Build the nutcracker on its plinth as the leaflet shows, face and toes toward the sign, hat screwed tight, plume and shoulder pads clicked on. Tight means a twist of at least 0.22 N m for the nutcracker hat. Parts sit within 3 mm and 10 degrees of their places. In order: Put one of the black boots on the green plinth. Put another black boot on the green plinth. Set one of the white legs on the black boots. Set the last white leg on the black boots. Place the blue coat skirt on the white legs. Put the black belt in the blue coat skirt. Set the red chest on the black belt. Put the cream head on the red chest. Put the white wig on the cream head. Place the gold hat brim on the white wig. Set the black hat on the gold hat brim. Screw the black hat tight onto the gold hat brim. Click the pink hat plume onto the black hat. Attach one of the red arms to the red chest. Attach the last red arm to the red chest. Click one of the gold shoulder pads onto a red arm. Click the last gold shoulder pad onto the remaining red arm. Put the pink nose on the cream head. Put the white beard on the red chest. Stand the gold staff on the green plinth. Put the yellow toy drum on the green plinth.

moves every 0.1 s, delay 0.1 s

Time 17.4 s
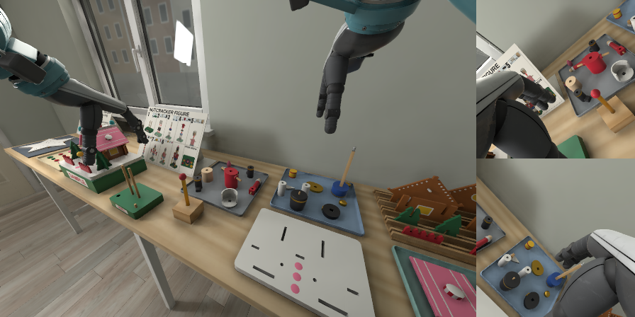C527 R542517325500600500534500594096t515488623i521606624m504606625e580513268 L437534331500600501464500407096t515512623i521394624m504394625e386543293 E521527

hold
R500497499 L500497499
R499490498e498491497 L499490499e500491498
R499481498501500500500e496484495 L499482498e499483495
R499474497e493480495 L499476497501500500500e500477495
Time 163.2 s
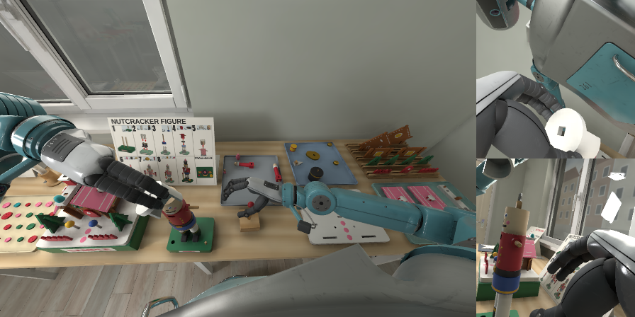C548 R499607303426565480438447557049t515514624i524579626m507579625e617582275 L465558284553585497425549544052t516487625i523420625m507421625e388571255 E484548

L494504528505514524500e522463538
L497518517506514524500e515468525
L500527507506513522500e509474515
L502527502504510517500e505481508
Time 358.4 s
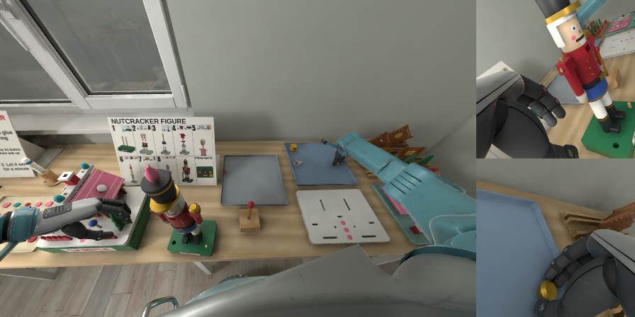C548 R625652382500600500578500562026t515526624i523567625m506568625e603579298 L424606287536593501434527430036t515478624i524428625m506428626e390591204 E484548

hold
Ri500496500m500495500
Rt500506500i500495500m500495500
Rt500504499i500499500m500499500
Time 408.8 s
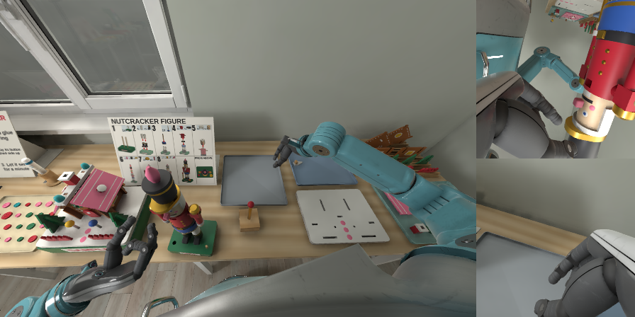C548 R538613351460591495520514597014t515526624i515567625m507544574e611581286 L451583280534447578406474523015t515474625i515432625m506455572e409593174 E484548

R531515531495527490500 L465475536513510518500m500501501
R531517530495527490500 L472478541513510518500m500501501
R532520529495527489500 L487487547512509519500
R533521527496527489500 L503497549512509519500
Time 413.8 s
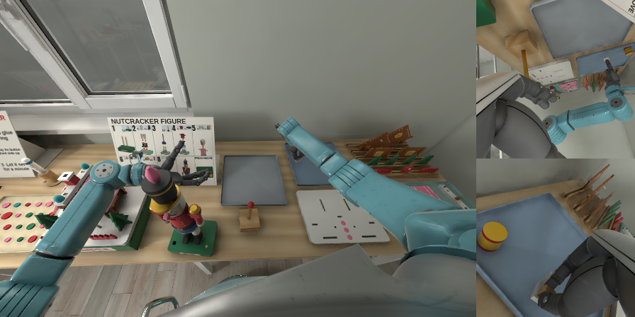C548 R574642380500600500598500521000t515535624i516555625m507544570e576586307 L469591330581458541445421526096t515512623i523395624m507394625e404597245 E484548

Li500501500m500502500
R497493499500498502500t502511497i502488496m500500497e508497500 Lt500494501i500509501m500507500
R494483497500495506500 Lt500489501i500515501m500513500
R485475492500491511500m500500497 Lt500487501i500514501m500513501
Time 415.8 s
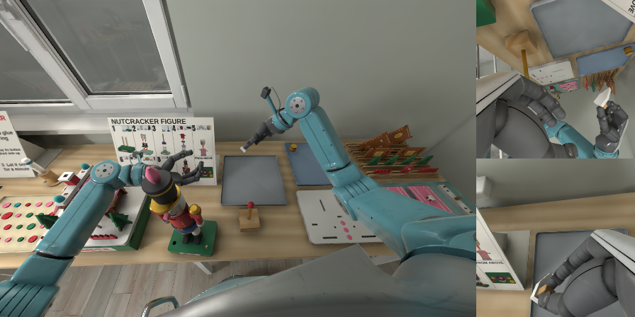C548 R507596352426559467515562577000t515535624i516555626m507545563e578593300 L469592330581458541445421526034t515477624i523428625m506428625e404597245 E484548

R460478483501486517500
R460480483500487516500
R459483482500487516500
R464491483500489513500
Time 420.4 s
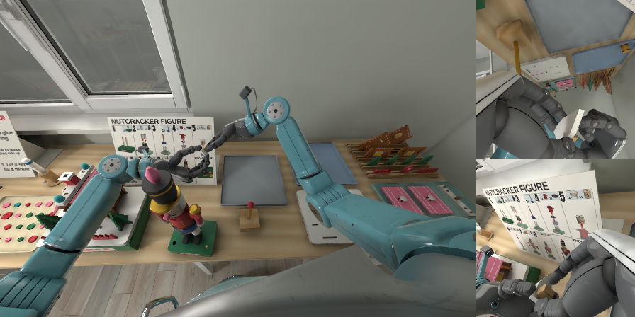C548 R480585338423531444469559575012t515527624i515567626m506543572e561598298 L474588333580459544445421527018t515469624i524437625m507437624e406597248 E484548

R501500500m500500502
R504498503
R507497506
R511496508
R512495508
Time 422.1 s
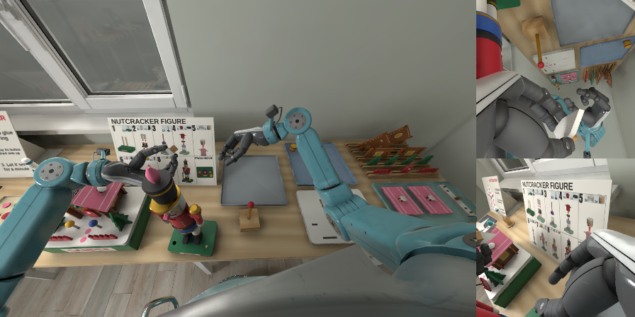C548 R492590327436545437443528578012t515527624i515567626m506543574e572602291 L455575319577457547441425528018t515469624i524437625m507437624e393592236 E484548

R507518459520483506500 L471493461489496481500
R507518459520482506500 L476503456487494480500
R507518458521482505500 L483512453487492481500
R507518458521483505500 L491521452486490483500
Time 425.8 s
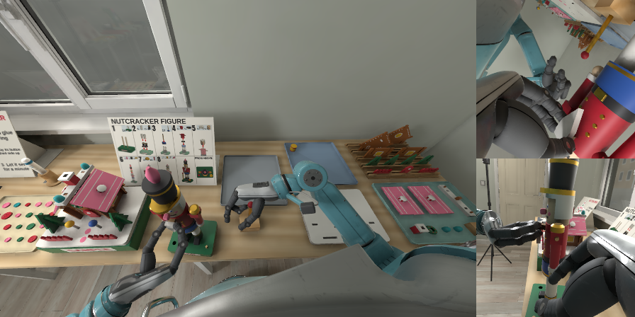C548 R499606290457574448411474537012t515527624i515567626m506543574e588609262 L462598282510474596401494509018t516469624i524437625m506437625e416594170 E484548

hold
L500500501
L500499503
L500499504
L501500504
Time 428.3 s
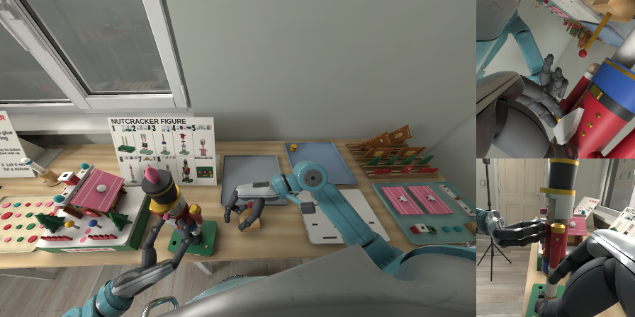C548 R499606290457574448411474537012t515527624i515567626m506543574e588609262 L463598284510474596401494509034t515477624i524428626m506429626e416595172 E484548

L500500499
L500500498
L500500497
L500500495
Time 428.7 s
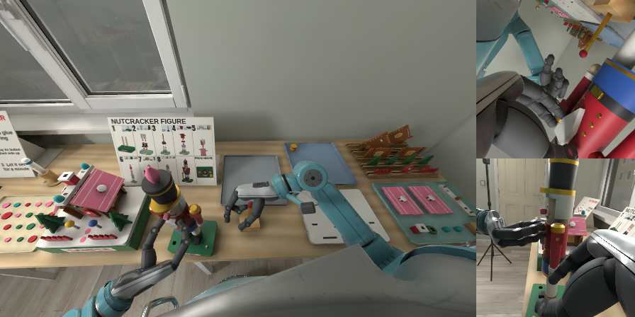C548 R499606290457574448411474537012t515527624i515567626m506543574e588609262 L463598284510474596401494509034t515477624i524429626m506429626e416595171 E484548

L499500493e509497491
L499500491e509496490
L499499491499499500500e501492491
L498496493495499500500e487487494
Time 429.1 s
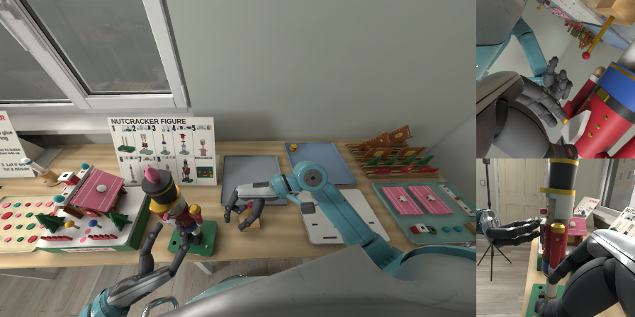C548 R499606290457574448411474537012t515527624i515567626m506543574e588609262 L462598281510474596401494509034t515477624i524429626m506429626e418594168 E484548

L498494496492500500500e481487497
L499496498e487492499
L500499499498500500500e496497500
L500500500
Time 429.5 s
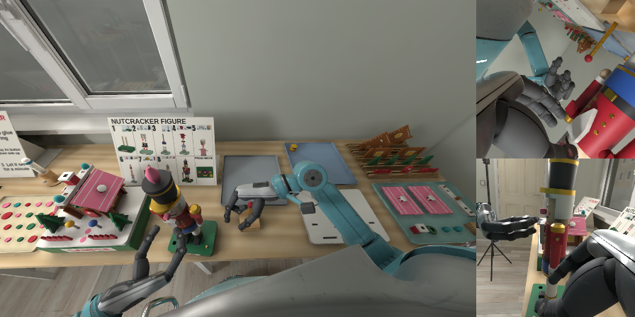C548 R499607290457574448411474537012t515527624i515567626m506543574e588609262 L462597279510481598401494509034t515477624i524429626m506429626e413589167 E484548

Lt501496500i500505500m500505500
Li500506500
Lt500496500i500506500m500506500
Lt500496501i500506500m500506500
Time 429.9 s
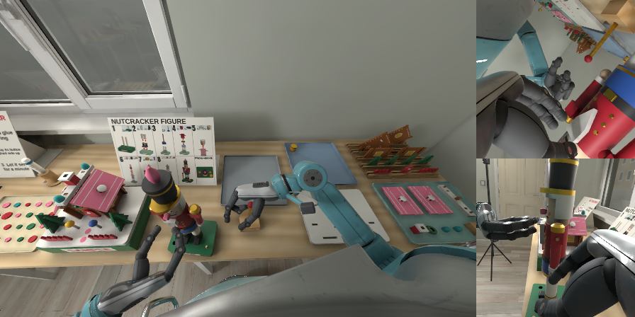C548 R499607290457574448411474537012t515527624i515567626m506543574e588609262 L462597279510482598401494509026t515474624i524433626m506433626e413589167 E484548

Lt500497501i500506500m500506500
Lt500496500i500506500m500506500
Lt500494500i500506500m500506500
Lt500493500i500506500m500506500
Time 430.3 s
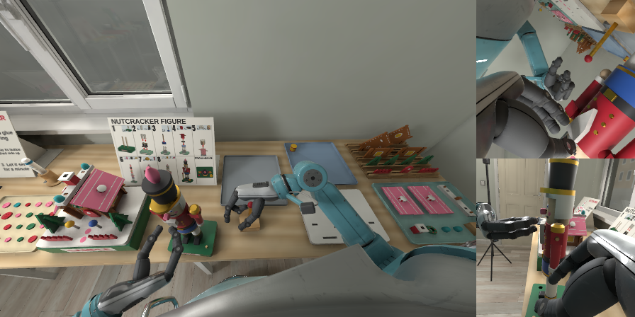C548 R499607290457574448411474537012t515527624i515567626m506543574e588609262 L462597279510482598401494509015t515470625i524440626m506440626e413589167 E484548

Lt500494500i500507500m500506500
Lt500494499i500507499m500506499
Lt500494499
Lt500494500
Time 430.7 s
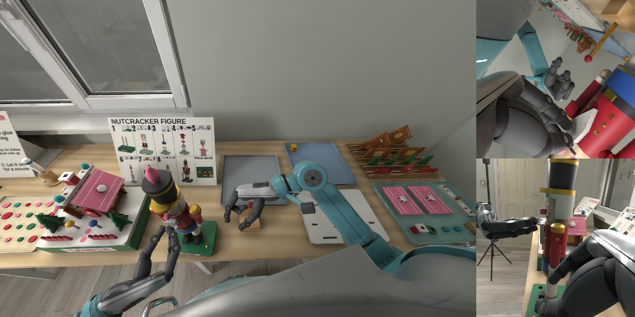C548 R499607290457574448411474537012t515527624i515567626m506543574e588609262 L462597279510482598401494509002t515464625i524447626m506447626e413589167 E484548

Lm500501500
Lt500499500m500501500
Lt500495498i499503499m500504499
Lt501490496i498505499m499506498
Lt501487495i498507498m499506497
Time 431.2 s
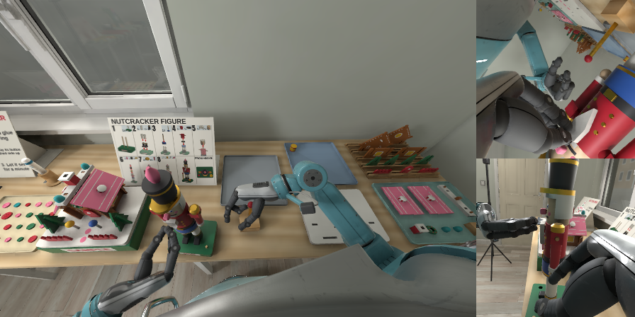C548 R499607290457574448411474537012t515527624i515567626m506543574e588609262 L462597279510482598401494509000t515459625i524449625m506449625e413589167 E484548

hold
Lt501490496i499505497
Lt501489496i498505498
Li498505498
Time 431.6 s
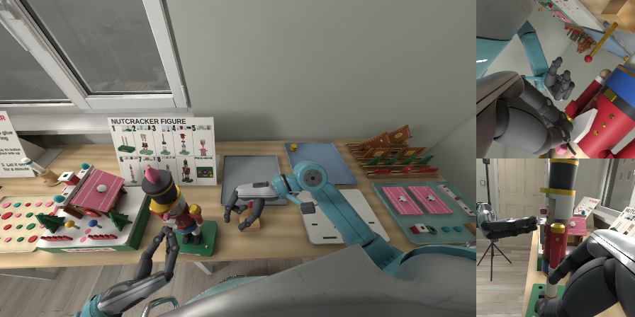C548 R499607290457574448411474537012t515527624i515567626m506543574e588609262 L462597279510482598401494509000t515457624i524451625m506451625e413589167 E484548

Lt501489496
Rt500494501i501507501m500501506
Rt499481503i502520502m499505525
Rt500471501i505531500m498529545
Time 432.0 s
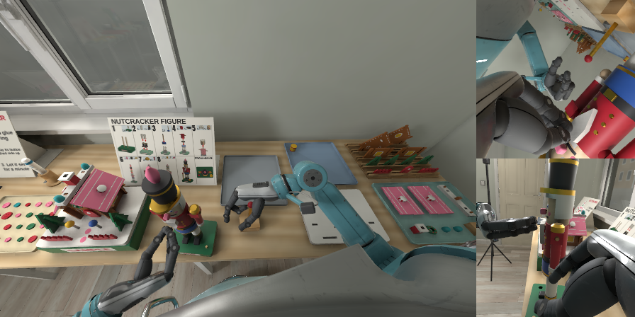C548 R499607290457574448411474537017t515525625i515571627m506543578e588609262 L462597279510482598401494509000t515457624i524450625m506451625e413589167 E484548

Rt500469498i507529497m499552544
Rt501477496i506520496m500556525
Rt500487497i504509498m503536506
Ri502504499m502517499
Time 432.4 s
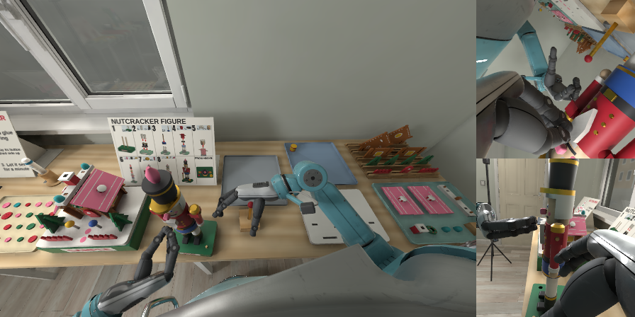C548 R499607290457574448411474537094t515491624i522604625m505596626e588609262 L462597279510482598401494509000t515457624i524450625m506451625e413589167 E484548

hold
Rt500505501i500496501m500496500 L500500501t502485493i498508496m500507496
Rt500511501i500491501m500488500 L500500502t503477489i497512495m499510494
Rt500513501i500488501m500488500 L500500504t503477489m499511494
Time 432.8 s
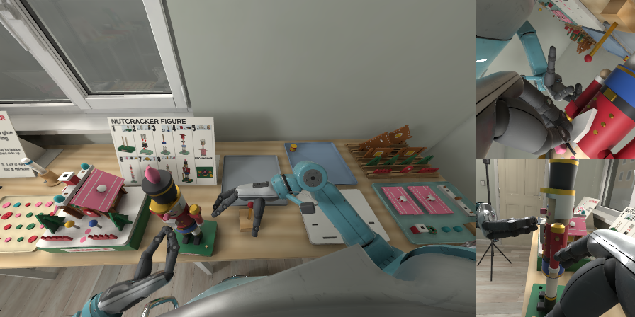C548 R499607290457574448411474537096t515491624i523602625m506603625e588609262 L461597279510482598401494509000t515457623i524451625m507451625e412589167 E484548

Rt500513500i500491499m500488500 L500501504i496511495
Rt500512500i500491499m500488500 L500501503i495509495
Rt500512500i500490500m500488500 L500500502t502486493i495508496m501505497
Rt500513500i501488500m500488500 L500500502t503485492m501506496
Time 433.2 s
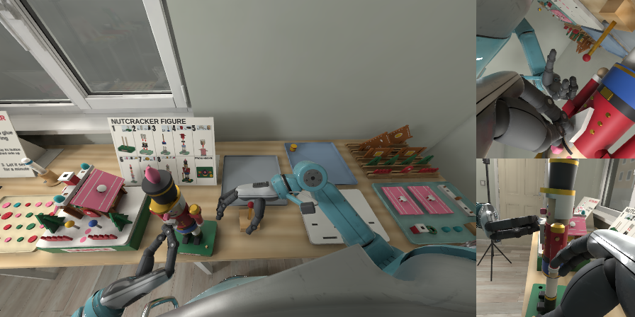C548 R499607290457574448411474537069t515505624i523591625m506588625e588609262 L462597281510482598401494509000t515449621i525453624m504456622e412590168 E484548

Rt500512500i500488500m500488500 Li496510495
Rt500510500i500488500m500488500 L500500500
Rt500508500i500490500m500495500 L500500497
Rt500502500i500495500m500496500 L499500494
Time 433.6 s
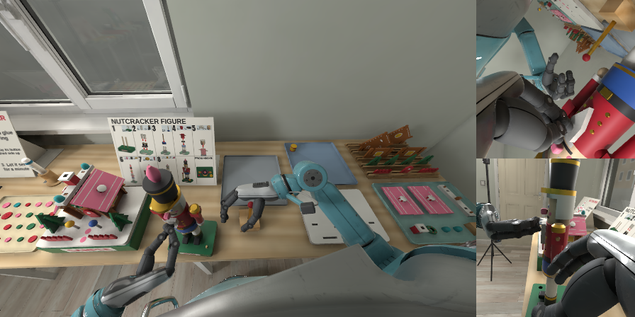C548 R499607290457574448411474537040t515520624i524576625m506573626e588609262 L462597281510482598401494509000t517449621i525450625m506455623e412590169 E484548

Rt500503500i500497500 L499500492i495512495
Rt500503499i500498499m500496499 L499500492
Rt499500500i500499500m500499500 L500500495
Rt500501500
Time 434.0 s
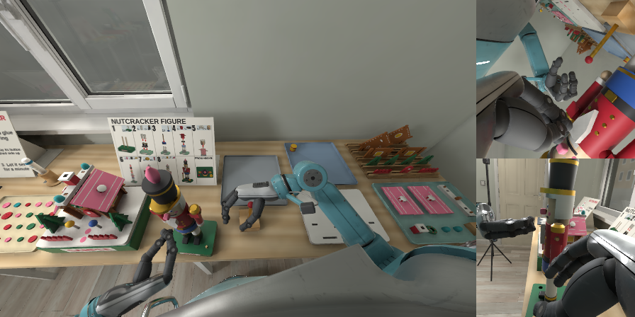C548 R499607290457574448411474537029t515525624i524569625m506568625e588609262 L461597278510482598401494509000t517449621i524448626m506455623e413588166 E484548

hold
hold
R505499518497503499500 L498503497506501508500
R510499536494505498500 L496505495512503517500
R513499546492506498500t500499500 L494507496515504522500
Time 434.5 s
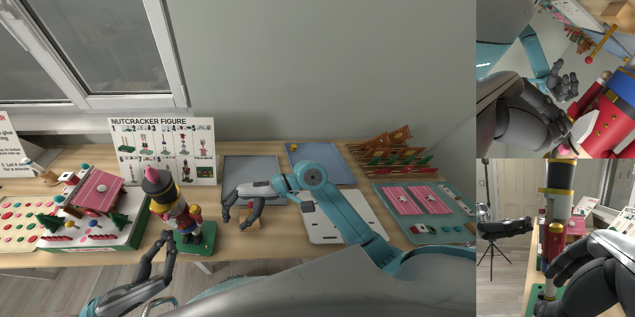C548 R500606293456573448411475539029t515525624i524570625m506569625e588609264 L461597277511479597401490509000t517449621i524447626m506455623e414588165 E484548

R515499547491507498500 L493508497518505524500t501486493m499506496
R518504545491507498500 L491507497520506525500t500496497i498505497m499499498
R522512541491507498500e500495515 L491506498520506525500t498515502i501493499m500484502
R526523529491507497500 L490505499520507524500t498523503i500484499m500476503
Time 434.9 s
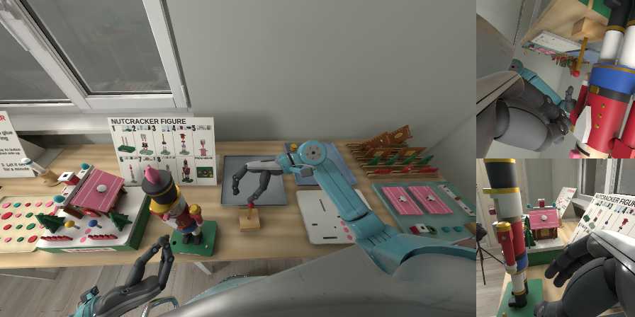C548 R506607312453568443415483550030t515524624i524570625m506569625e588606274 L459600275529462588412454509000t518449621i524446626m507455622e413588166 E484548

R528533516492507497500 L489503499521507524500t499526505i500485501m501477504
R526540504492507497500 L488502499521507524500t498522503i499487500m500484502
R519541495492507498500 L488501500521507524500t499511501
R505534488493506498500 L486500503521507524500
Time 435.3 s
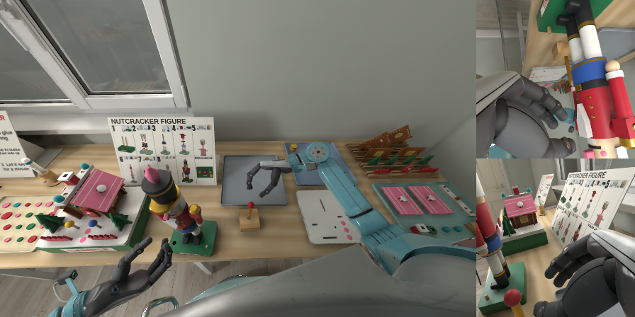C548 R518619321450561439420494560030t515524624i524570625m506569625e591605272 L455601274553452570435424498027t516473624i524431626m507431625e409589168 E484548

R492524484495504498500 L485499504521507524500
R491512489 L484498505521508524500
L484498507522508523500
R500500500 L484497509522508523500
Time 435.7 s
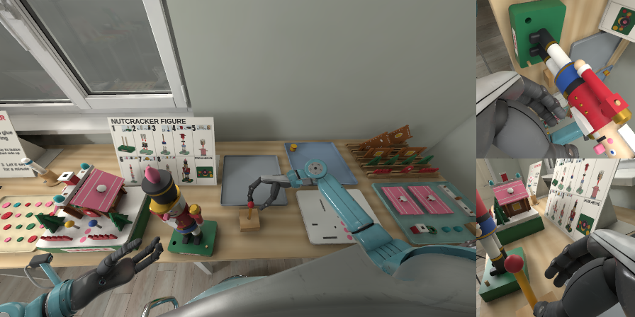C548 R517630316447558438424500565030t515524624i524570625m506569625e591607265 L449601275577457548464410477036t515478624i524428625m507428625e404589173 E484548

L484496510522507523500
L485496512522508522500
L485496513523508522500
L486496514523508522500
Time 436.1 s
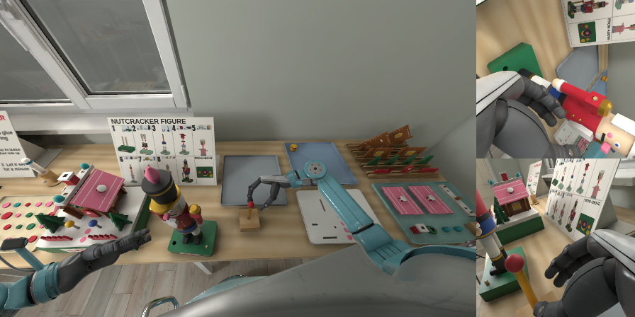C548 R517630315447558438424500565030t515524624i524570625m506569625e591607265 L443601278593475526491414450036t515478624i524428625m506428625e399590180 E484548

R500500500 L488496515523509521500
L491496516523510520500
L493497516523511520500
L495497517524512519500
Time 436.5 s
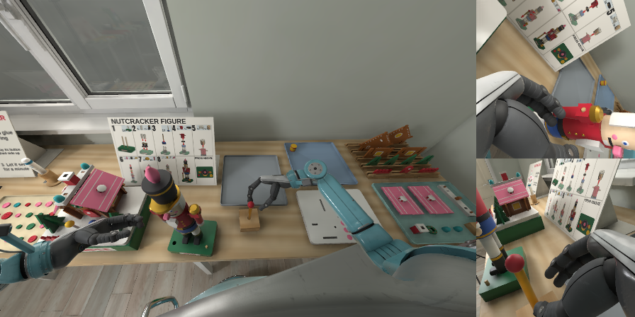C548 R517630315447558438424500565030t515524624i524570625m506569625e591607265 L437600284600500508506436423036t515478624i524428625m506428625e395591188 E484548

L497498517524513519500
L500499518523514518500
L503499518523516517500
L505500517523517516500
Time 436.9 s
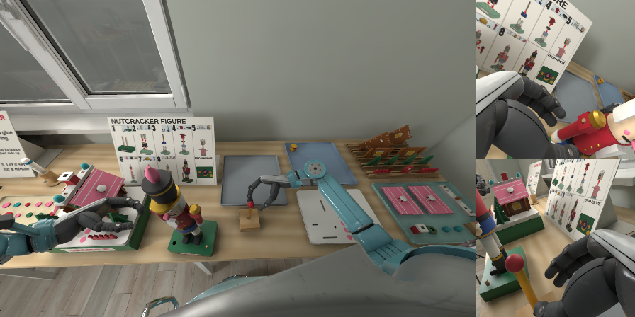C548 R517630315447558438424500565030t515524624i524570625m506569625e591607265 L436600291596528493503468405036t515478624i524428625m506428625e392593199 E484548

L506500517523517515500
L508500517523518515500
L510500517522520515500
L511500517522520514500
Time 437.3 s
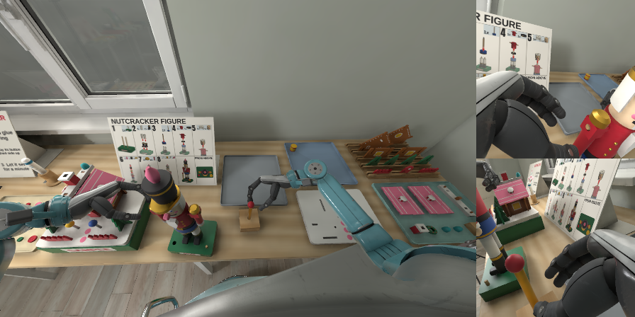C548 R517630315447558438424500565030t515524624i524570625m506569625e591607265 L438600298583554484480500402036t515478624i524428625m506428625e392595213 E484548

L512500517522520513500
L512500516522521513500
L512500515521522513500
L513500515521522512500
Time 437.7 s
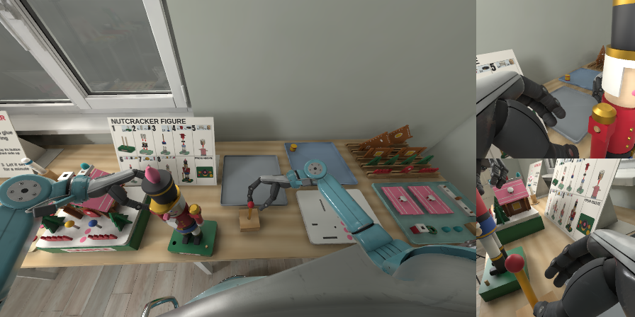C548 R517630315447558438424500565030t515524624i524570625m506569625e591607265 L443601306564575482449523417036t515478624i524428625m506428625e394595228 E484548

L512500514520522511500
L510500511517518509500
L508500509513514506500
L507500507510512505500
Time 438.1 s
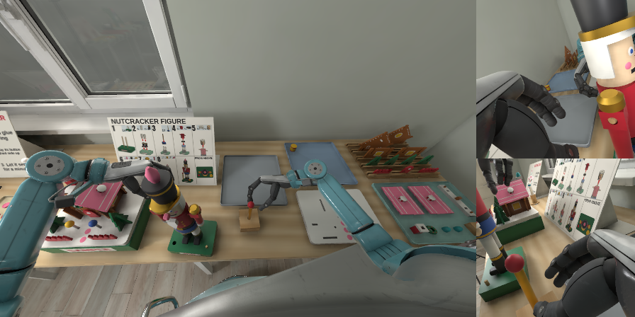C548 R517630315447558438424500565030t515524624i524570625m506569625e591607265 L447602311546588488423532445036t515478624i524428625m506428625e396594240 E484548

L506500507510512505500
L506499507510512505500
L507499507510512505500
L506499507510512505500
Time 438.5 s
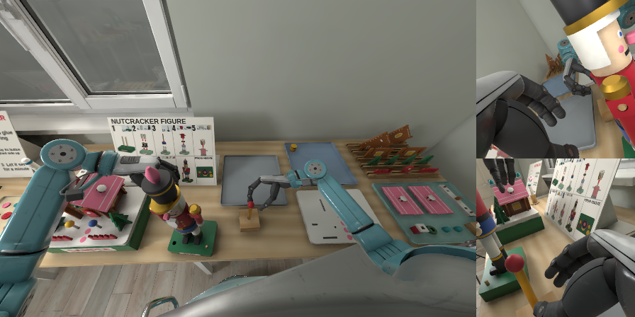C548 R517630315447558438424500565030t515524624i524570625m506569625e591607265 L450602315537593494412533466036t515478624i524428625m506428625e398592247 E484548

L506500506509512505500
L506499507509512505500
L507499506509512505500
L506499506510513504500
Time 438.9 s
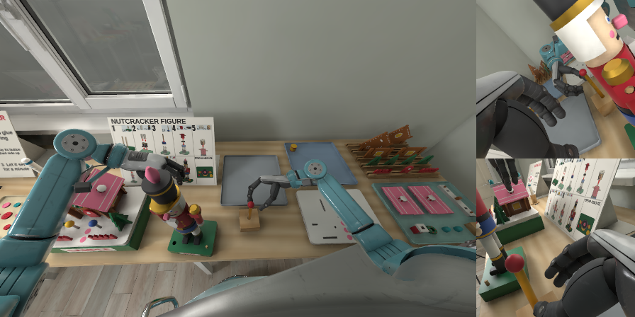C548 R517630315447558438424500565030t515524624i524570625m506569625e591607265 L452602317530595501406530484036t515478624i524428625m506428625e401589253 E484548

L506499506510513504500
L506498506509513504500
L506498506508513505500
L506498506508513505500
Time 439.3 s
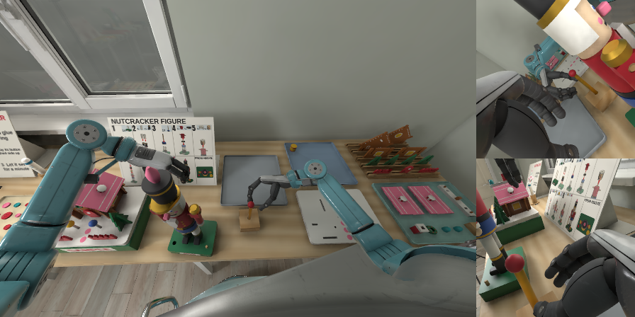C548 R517630315447558438424500565030t515524624i524570625m506569625e591607265 L455601320525596510403524510036t515478624i524428625m506428625e403587258 E484548

L506499506509512504500
L504499505508512503500
L504499505507512503500
L504499505507511503500
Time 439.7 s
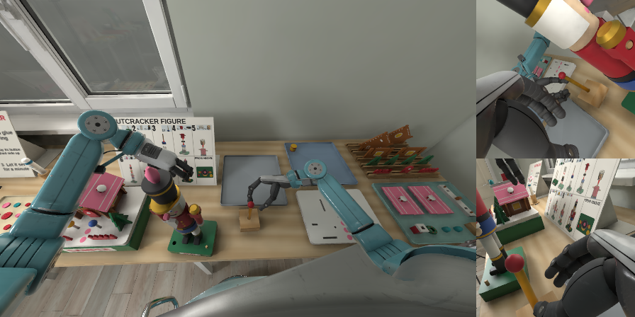C548 R517630315447558438424500565030t515524624i524570625m506569625e591607265 L457601323521596518406515530036t515478624i524428625m506428625e405584263 E484548

L504499505507511504500
L504499504506511504500
L504499504506511503500
L504499505506510503500
